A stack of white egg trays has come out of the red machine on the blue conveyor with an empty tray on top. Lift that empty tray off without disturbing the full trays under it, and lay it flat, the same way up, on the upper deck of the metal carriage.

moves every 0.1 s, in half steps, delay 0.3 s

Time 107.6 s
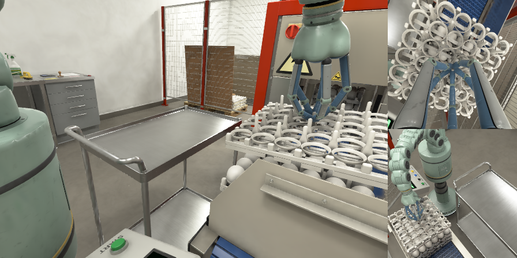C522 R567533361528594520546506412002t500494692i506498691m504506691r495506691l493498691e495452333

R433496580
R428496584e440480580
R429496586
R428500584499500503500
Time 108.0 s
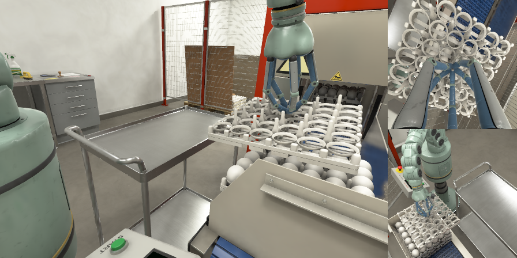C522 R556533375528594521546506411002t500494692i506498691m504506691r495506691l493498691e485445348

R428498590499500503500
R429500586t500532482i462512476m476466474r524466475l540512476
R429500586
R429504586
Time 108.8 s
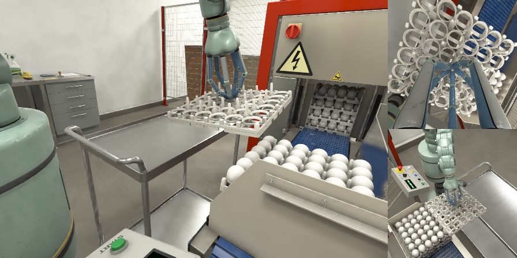C522 R526533412528594520546505411002t500494692i506498691m504505690r495507691l493498691e457442379

R429508586501500502500
R428512584
R430510583
R431512585i462511477r524465476l540512476e469506540
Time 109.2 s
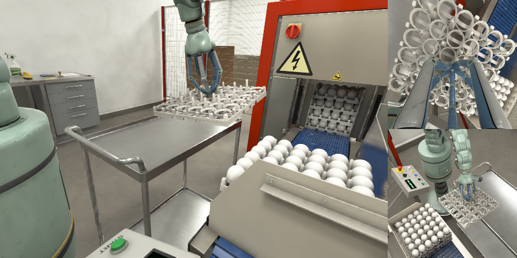C522 R510535430527594519545505411002t500493692i506498691m504505691r495506691l493498691e447444389

R431514585i463511478r524465476l541512476e476506541
R430520583501500502500i463511477r524465475l541512476e482514542
R432520583i463511477r524465475l541512476e486526536
R432524583t500533481i462511477r523465475l541512475e489530539
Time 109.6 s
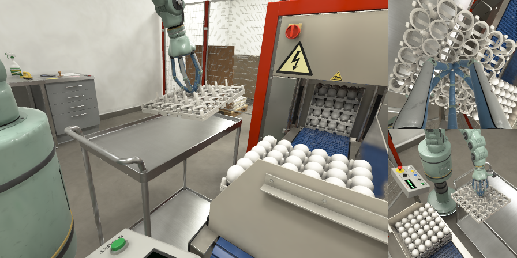C522 R495538448527594519545505411002t500494692i506498691m504505690r495507691l492498691e440446397

R434534582i462510478r523465476l541512476e496538545
R434540582503500501500i463510478r523465476l541512476
R439550577i463510478r523465476l541512476
R442562569i463510477r523465475l541512475
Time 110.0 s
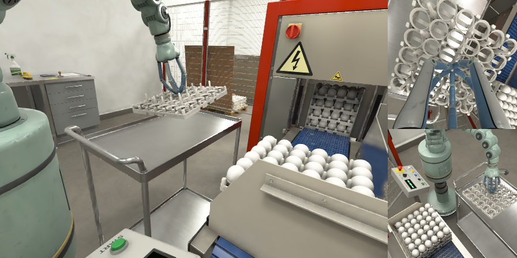C522 R481543466527595518545504411002t500494692i506498691m504505690r495506691l492498691e438453407

R451576562i463510477r523465475l541512475
R464590545i463510478m476467475r523465476l541512476
R476598529i463510478r523465476l541511476
R488590514i463510478r523465476l541511475e500564515
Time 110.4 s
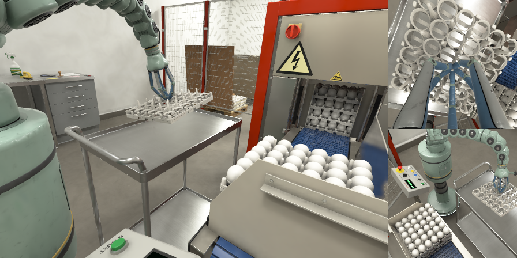C522 R469556481527595518544504411002t500494692i506498691m504505690r495506691l492498691e438467418

R495578504i463510478r523465476l541511475
R497564499t500534481i463510478r523465475l541511475
R500548500i463510478r523465475l541511475
R501538497i463509478r523465476l541511475
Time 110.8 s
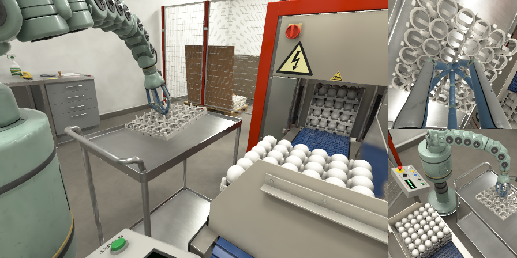C522 R465576485526595518545505411002t500493692i506498691m504505690r495506691l492498691e438482423

R501530496i463509478r523465476l541511476
R499522498i462509478m476466475r523465476l541511476
R498518501i462509478r523465476l541511476
R498510501i462509478r522465476l541511476
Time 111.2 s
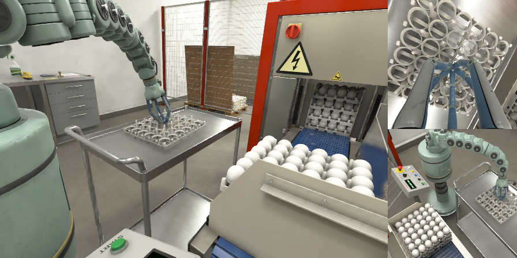C522 R465585485526595519545505411002t500494692i506498691m504506691r495506691l493498691e438487424

R500502500i462509477r522465476l540511476
Ri461509477r522465476l540510477
Ri462509477m476466474r522465476l540510477
Rt500526487i470507484m481473482r517473484l531508484
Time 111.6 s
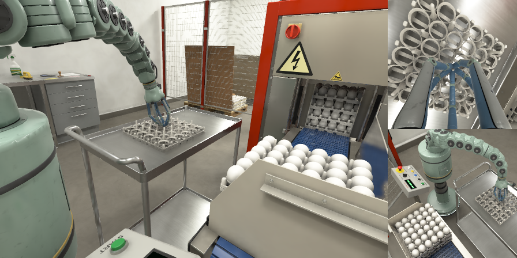C522 R465587485526595519545505411005t500492692i508497692m505507692r494508691l491497691e438488424

Rt500509496i489503496m493490495r506490496l511503496
Rt500499500i501500500m500501500r500501500l499500500
Rt500499500i501500500m501501500
Rt500499500i502499500m501501500r499501500l499500500
Rt500498499i502499499m501501499r499501499l499500499
R500502500t500494499i505498499m503504500r497504500l495499500
Rt500488499i509497500m506508500r493509500l489496500
Rt500492500m505506500r495507501l491497500
Rr498503500l496499500
R500498500m501501500l501500500
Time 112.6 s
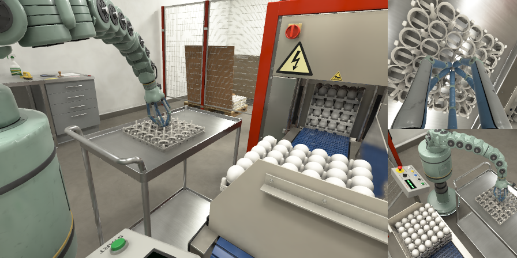C522 R465588485526595519545505411018t500484691i514496691m509512691r491513691l485495691e438488424

R500488500
R497474499t500497500i503499500m502503501r498502501l498499501
R494458496t500496500i504499500m503504501r498503501l496499501
R490446495t500498500i502499499m502502500r499502500l498499500
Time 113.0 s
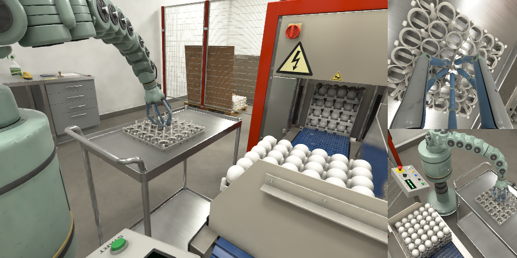C522 R465587485526595519545505411026t500480692i518494692m511515691r488516691l482494691e438488424

R487430492t500494500i506498500m504505500r496505500l494498500
R484420488t500498500i502499500m501502500r499502500l498499500e486446482
R481416487t500494500i507498500m504505500r496506500l493498500e484446478
R481420485t500490500i510497500m506508500r494508500l490497500e474438485
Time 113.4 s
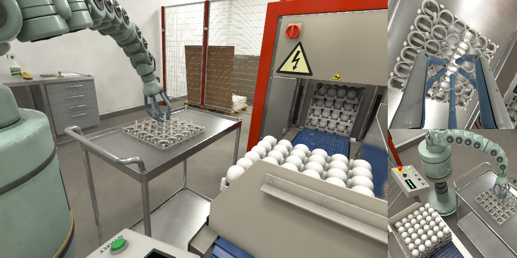C522 R463575484527594520545506411035t500476692i522493692m514519692r486519691l478493692e435478422

R481428487t500485500i515495500m509512500r491512500l486495500e468436491
R481442487t500484500i516495500m510514500r490514500l484495500e471448495
R487458492t500485500i515495500m509513500r491513500l485495500e482466495
R490472495e491480497
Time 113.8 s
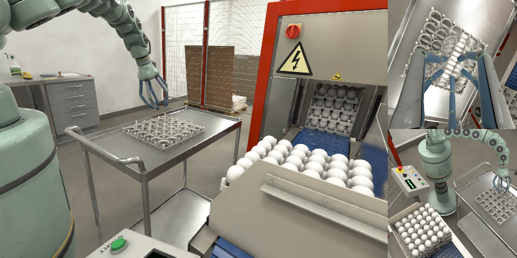C522 R459558481527594520545506411059t500463692i534489692m521529692r479529692l466489692e429465417

R493484498
hold
hold
hold
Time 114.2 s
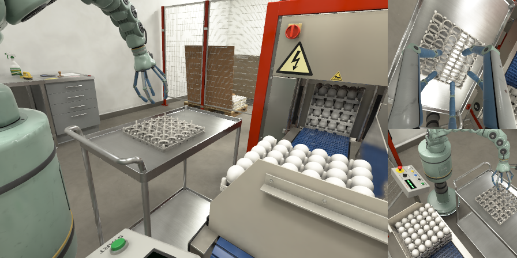C522 R457552479526594519545506411089t500449692i548484692m530541692r470541692l452484692e426459416

hold
hold
hold
hold
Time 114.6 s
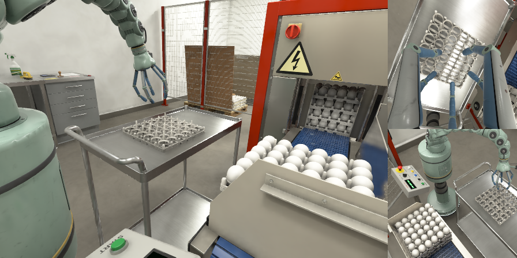C522 R457552479526595519545505411090t500449692i549484692m530541692r470541692l451484692e426459416

hold
hold
hold
hold
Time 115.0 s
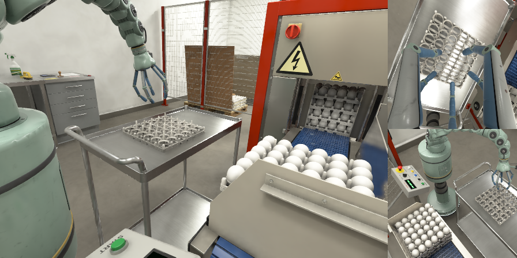C522 R457552479526595519545505411090t500449692i549484692m530541692r470541692l451484692e426459416

hold
hold
hold
hold
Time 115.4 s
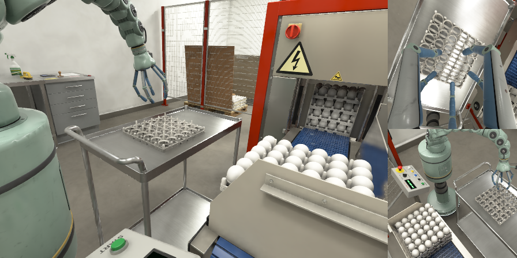C522 R457552479526595519545505411090t500449692i549484692m530541692r470541692l451484692e426459416

done
